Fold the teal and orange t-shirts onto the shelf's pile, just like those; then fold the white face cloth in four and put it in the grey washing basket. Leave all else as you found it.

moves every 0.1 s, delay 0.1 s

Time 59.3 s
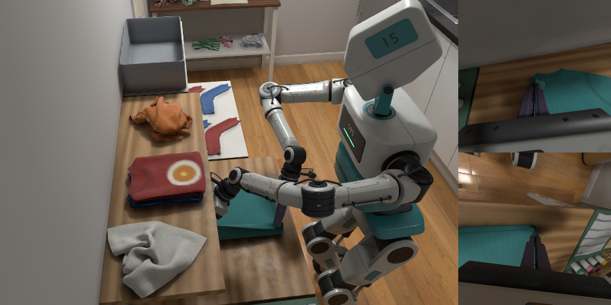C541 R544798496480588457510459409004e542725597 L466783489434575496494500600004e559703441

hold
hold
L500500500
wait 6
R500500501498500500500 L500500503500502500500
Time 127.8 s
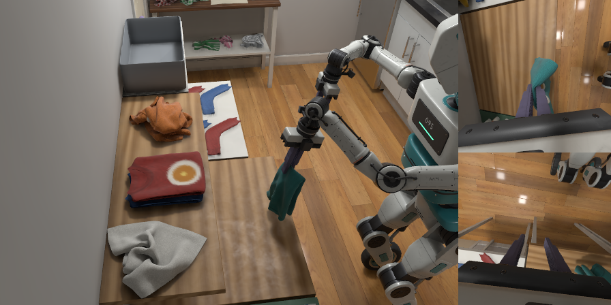C541 R592757604483599498512500401051e650708663 L551749514473596496592527530009e622721479

L503498496504486501500
L502499495504486501500
L502498496504487501500
L502498496504487501500
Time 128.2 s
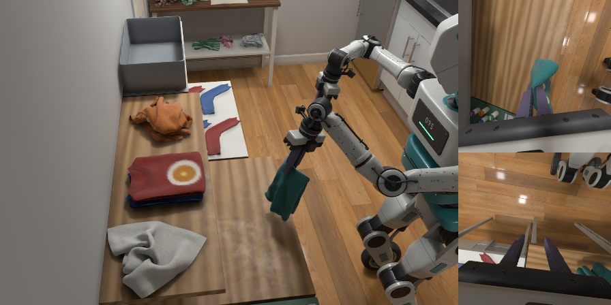C541 R592757604483599498512500401051e650708663 L552749512472596497583526550009e622723477

L502498495504487501500
L502498495503487501500
L502498496503487501500
L502497496504487501500
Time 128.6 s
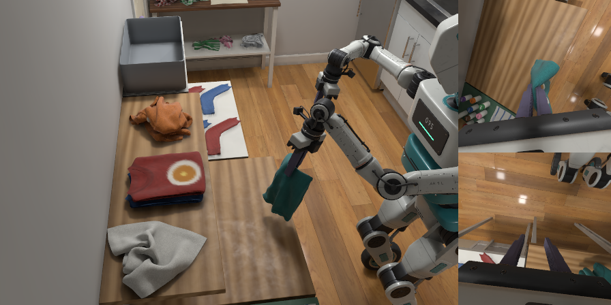C541 R592757604483599498512500401051e650708663 L553748510471596496570524567009e622725477

L502497496504486501500e500499493
L502497495504486501500e500498490
L502497495504487502500e500499489
L502497496504487501500e501499491
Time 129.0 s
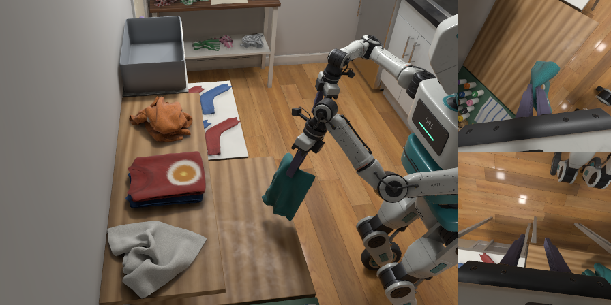C541 R592757604483599498512500401051e650708663 L554747508469595496554521581009e622725473

L502497495504487501500e500497491
L503496495504487501500e500497491
L503496495505487501500e500498491
L502496496505487501500e500497492
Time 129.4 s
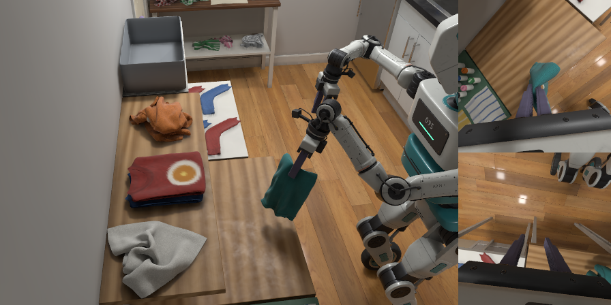C541 R592757604483599498512500401051e650708663 L555745506468595496536516592009e622724469

L501495496505487501500e500496493
L502494496504487501500e500495494
L502495496504487501500e500495493
L502495496505487501500e500495492
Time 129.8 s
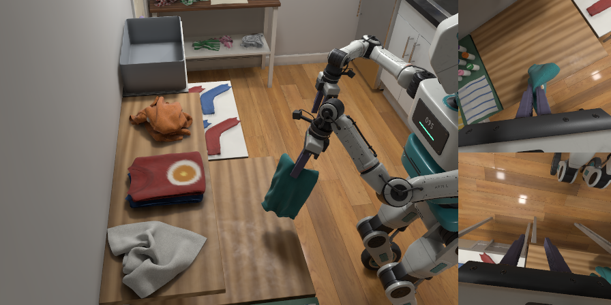C541 R592757604483599498512500401051e650708663 L556743505467594496517510598009e622722466

L502494496505487501500e501495491
L503494496504487501500e501496493
L503494495504487501500e500495494
L503495496505487501500e501496492
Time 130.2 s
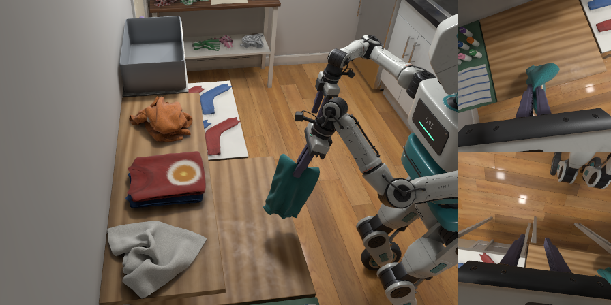C541 R592757604483599498512500401051e650708663 L557740503467594496496503600009e622720463

L503494496505487501500e501496493
L503494495505487501497e501495492
L503495496504487501500e502495491
L503495496505487501500e501495493
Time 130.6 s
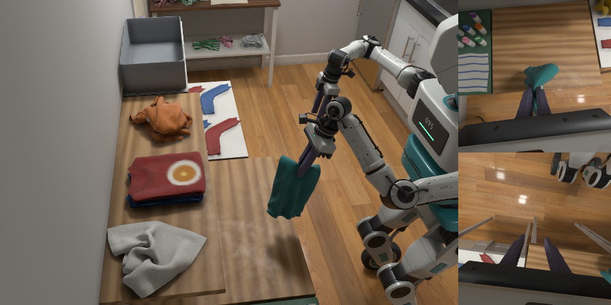C541 R592757604483599498512500401051e650708663 L558738501466594496476496597009e623718459

L503494496505487501500e501497495
L503494496505487501500e501497495
L503494496505487501500e501495494
L503494495505487501500e502494491
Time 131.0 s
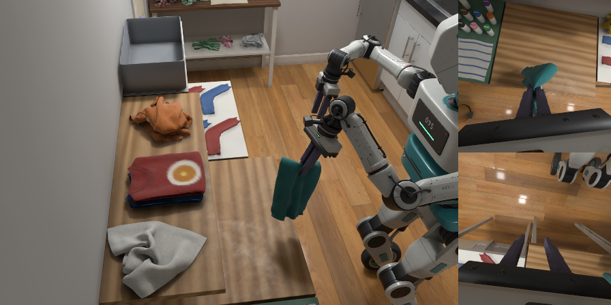C541 R592757604483599498512500401051e650708663 L559735500465594496457488590008e623716457

L504494496505487501500e502495492
L504494496505487501500e502496493
L504493496505487501500e502492492
L504493496504487501500e502493493
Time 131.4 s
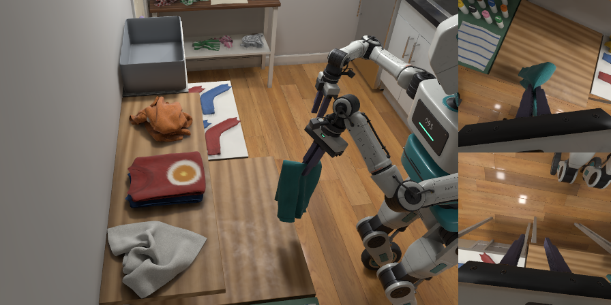C541 R592757604483599498512500401051e650708663 L561733498464593496441481578008e624713453

L504493496504487501500e502495495
L504493496505487501500e502494494
L504492496505488502500e502493493
L503492496505488502500e502493494
